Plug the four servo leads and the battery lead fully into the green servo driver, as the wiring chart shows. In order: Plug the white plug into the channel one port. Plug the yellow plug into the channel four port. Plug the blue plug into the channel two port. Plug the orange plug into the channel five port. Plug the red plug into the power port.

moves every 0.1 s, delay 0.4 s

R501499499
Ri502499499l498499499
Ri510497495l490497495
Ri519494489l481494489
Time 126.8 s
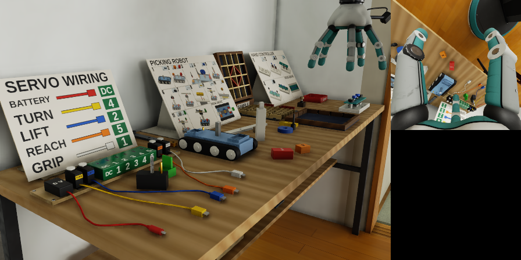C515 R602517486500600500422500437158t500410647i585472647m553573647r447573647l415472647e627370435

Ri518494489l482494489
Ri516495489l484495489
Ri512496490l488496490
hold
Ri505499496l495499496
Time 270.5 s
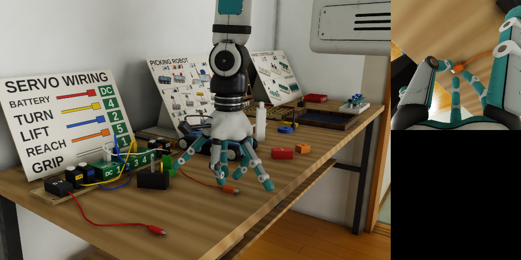C515 R520575430500600500553499585030t500477647i611464631m513518647r486519646l388464630e533411422

R502507500
R501507500
R501504500
hold
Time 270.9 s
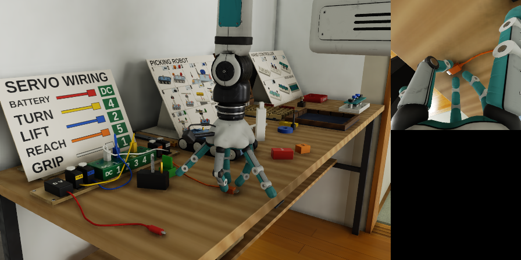C515 R521580432500600500553500585030t500477647i611464631m513518647r486519646l388464630e532416427

hold
Rt500503500i502499498m499497500r502498500
Rt500505500m498496500r502497500
Rr502497500
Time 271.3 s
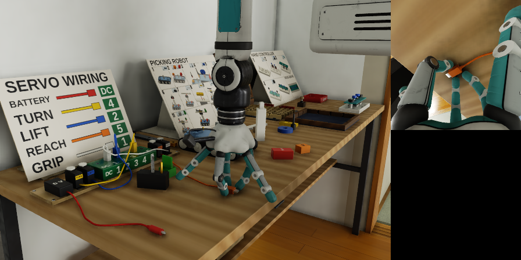C515 R521582432500600500553500585029t500478646i611464631m513518646r486519646l388464630e531418427

Rt500505500m497496500r503497500
Rt500504500m497496500r503497500
Rt500504500r503497500
Rt500499500m500500501r502496500
Rt500499500m500501500r503496500
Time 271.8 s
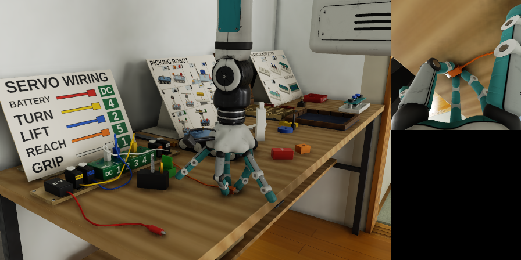C515 R521582432500600500553500585022t500482646i612463630m511515646r488516646l388464630e531418427

Rt500504498i499500500m498497498r501498498
Rt500508497i497501503m497496498r501497498l503501503
Ri494502505m497495498l506502505
Rt500506497i494502505m498496498r501497498l507502506
R501501500i495502504l506502505
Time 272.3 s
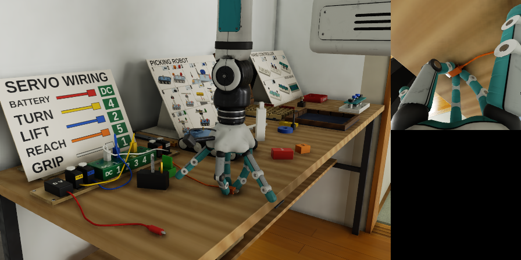C515 R521582433500600500553500585017t500483647i613463629m510513647r491513647l388464630e531418427

Ri494502505l506502505
hold
R500496501
R499487503t500505498i499500500m499495498l501500501
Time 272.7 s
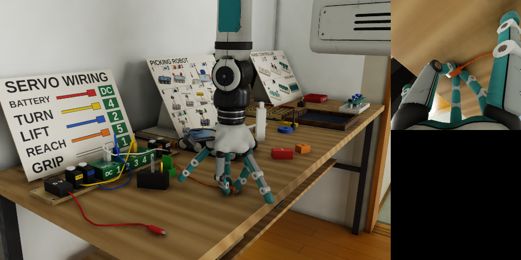C515 R521582432500600500553500585015t500485646i606465635m509513646r491513646l393465635e531418427

R496478508
R493474514
R488471522500501500500
R484468530500502500500
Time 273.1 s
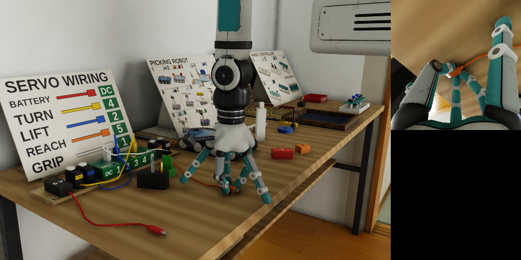C515 R521581433500600500553500585015t500485646i601467639m508513646r491513646l398467639e531418427

R480469536500502500500
R477474541500502500500
R475482546500502500500
R473489549501503500500
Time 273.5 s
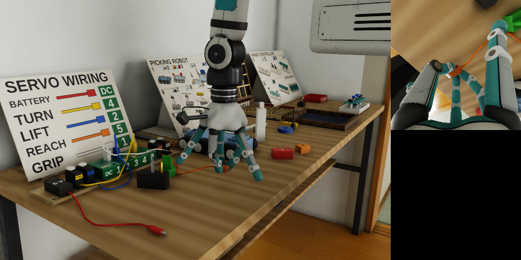C515 R517570440500600500553500585015t500485647i597468642m509512646r491513646l399467639e537409427

R473493550
R472494550500502500500
R473495550500502500500
R473496549501503500500t500506497r500496499
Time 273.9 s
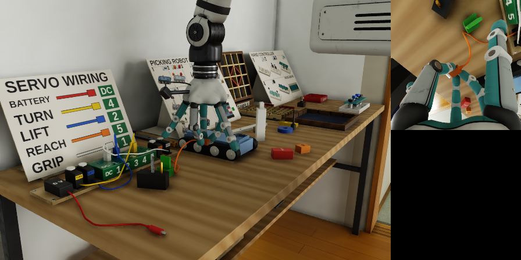C515 R506560458500600499556500583015t500485647i597468642m509512646r491513646l399467639e542405431

R477503541501503500500
R484514530500503501500
R491522518500502501500
R495523510501502501500
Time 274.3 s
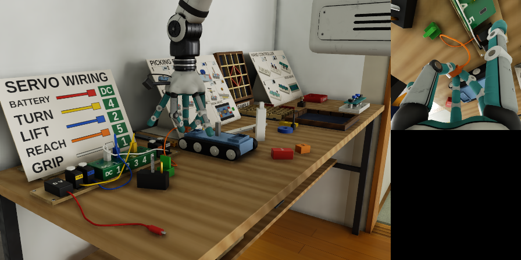C515 R496558477501600499559500581015t500485647i597468642m509512646r491513646l399467639e541413438

R498516505
hold
R501500500
hold
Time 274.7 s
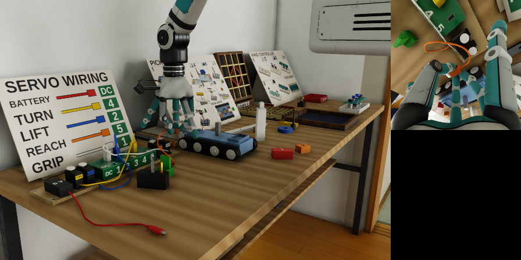C515 R487565492501600499562500579015t500485647i597468642m509512646r491513646l399467639e539426445

hold
R501503500
R501506500500499500500
R501506499
R501505499500499500500
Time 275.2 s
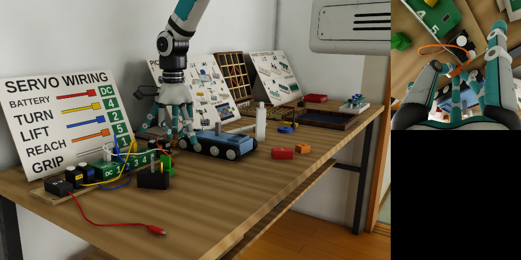C515 R487568492500600500563500578015t500485647i597468642m509512646r491513646l399467639e538430446

R502507499
R502508499
R502507500
R501506500m500495498
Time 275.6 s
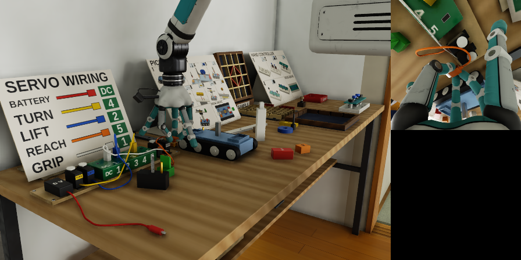C515 R487570492500600500562500579015t500485647i597468642m509512646r491513646l399467639e537431446

R500505501
R500504501
R500503501r502499499
R499503501t500504498m498495498
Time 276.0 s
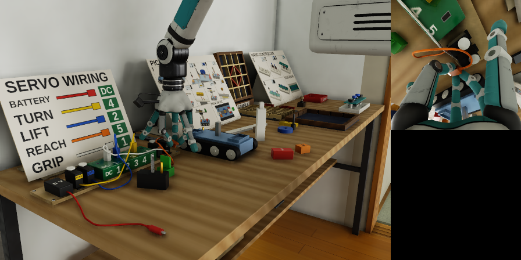C515 R487573492500600500561500579015t500485647i597468642m508512646r491513646l399467639e537434446

R498503501
R498503502
Rm497495498
hold
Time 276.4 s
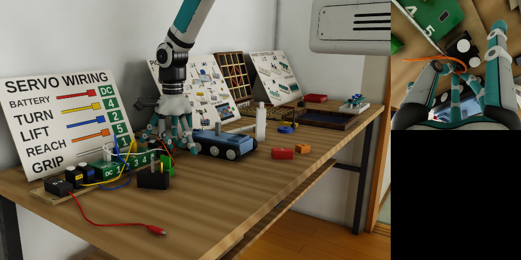C515 R487576492500600500561500579013t500486646i597468642m510512646r491510645l399467639e536436447

hold
R503497499
R505494497
R505489497m498496497
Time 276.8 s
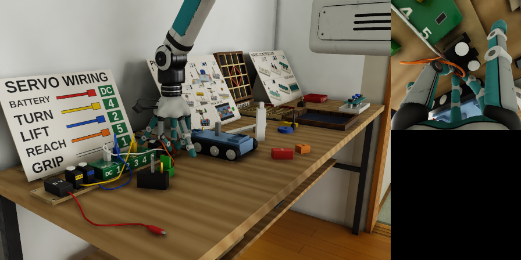C515 R486577493501600500562500579012t500486646i597468642m508513647r492510645l399467639e536438447

R503482497i506499496l498500498
R500472497500498500500
R497464496500496500500
R493460494500490500500
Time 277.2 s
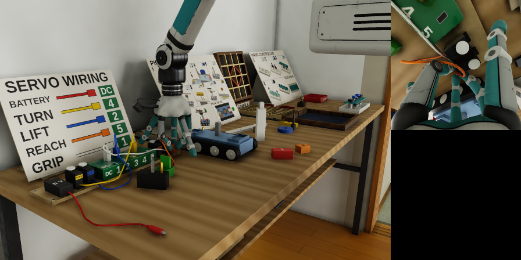C515 R486576493500600500561500579012t500486646i597468642m509513647r492510645l399467639e536437447

R489463491500483500500t500504498m497495498
R489475491499472500500r501499500
R491489493499462501500i501499499r501499499l496498497
R492497495499457501500
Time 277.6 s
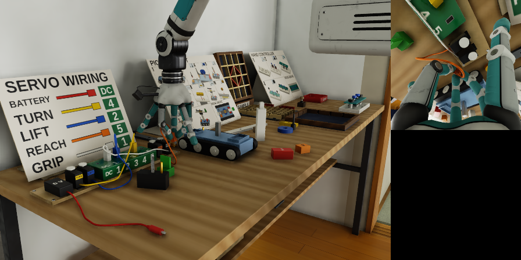C515 R486566491500600500559500581013t500486646i600468640m509513647r492510645l401468641e538428445

R493498495500456501500
R493498494500456501500
R493497494500457502500
R493498494499457502500
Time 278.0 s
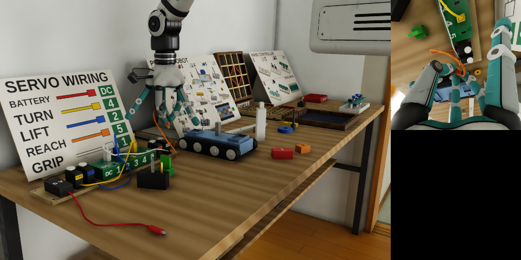C515 R481555488499600500524500597012t500486646i601468639m509513647r492510645l402468641e538421441

R492501494499459501500
R491511494500468501500
R490520493500479501500m497494497
R491523493500488500500
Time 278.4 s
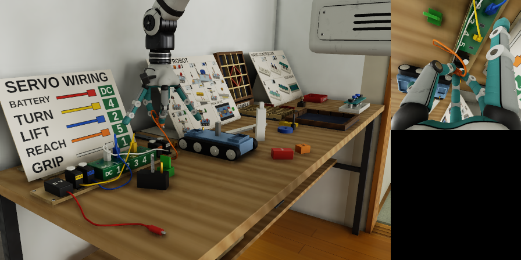C515 R478555486498600499460500592012t500486646i600467640m509513647r493510644l400467640e537422439

R493519494500494500500
R497511496
Rr500500501
hold
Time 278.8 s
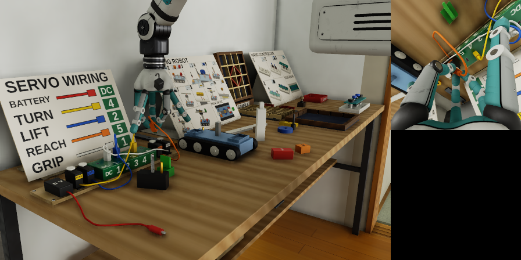C515 R473559483498600497423500563012t500486646i600467640m509513647r493510644l400467640e534426439

hold
R501499500500499500500
R502501501
R503504502
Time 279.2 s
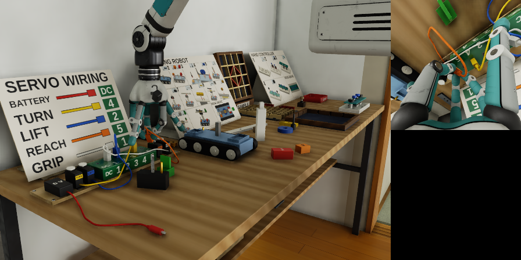C515 R471565481498600497419500559012t500486646i600467640m509513647r492510645l400467640e532431439

R504507504
R504507504
R503505504
R503501503
